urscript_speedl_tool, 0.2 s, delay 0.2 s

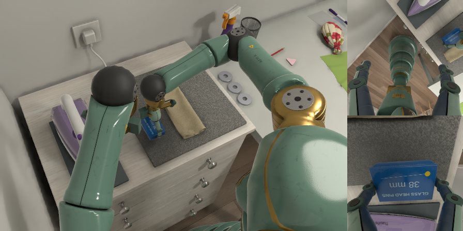R -13 769 495, 0 100 0, 48 0 -88, 67, tips 0 -40 97, 0 38 97. L -64 534 296, 0 100 0, 27 0 96, 83, tips 0 50 96, 0 -49 97. Camera 1642, 5 82 57, 100 -6 0

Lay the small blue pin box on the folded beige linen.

speedl(in_tool([0.194, -0.110, -0.015, -0.01, -0.01, 0.03]), a=5) # right
rq_move(95) # right
set_thumb([0.000, 0.000, 0.000]) # right
set_index([0.000, 0.000, 0.000]) # right
speedl(in_tool([0.000, 0.000, 0.000, 0.00, 0.00, 0.00]), a=5) # left
rq_move(0) # left
set_thumb([0.000, 0.000, 0.000]) # left
set_index([0.000, 0.000, 0.000]) # left
